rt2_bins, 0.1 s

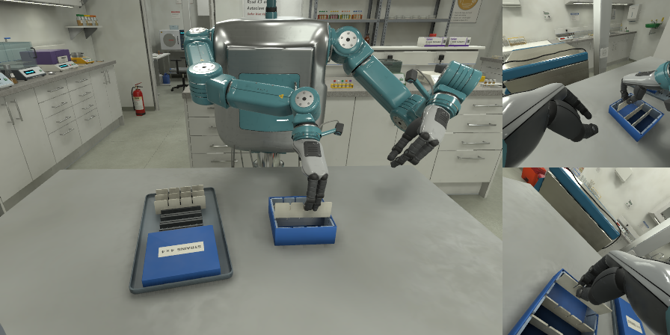R 564 120 83, 8 -3 -100, 99 10 7, 0, tips 15 39 124, 22 52 126, 4 53 125. L 500 300 169, -9 -58 -81, -100 5 7, 5, tips 15 -32 125, 16 -61 126, 6 -43 75. Base. Camera 1146 47 438, -90 -9 -42, -10 99 0

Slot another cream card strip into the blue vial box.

0 128 128 128 128 128 128 254 129 128 128 128 128 128 128 128 128 128 128 128 128 128 128 240 128 128 128 128 128 128 128 128 128 128 128 128
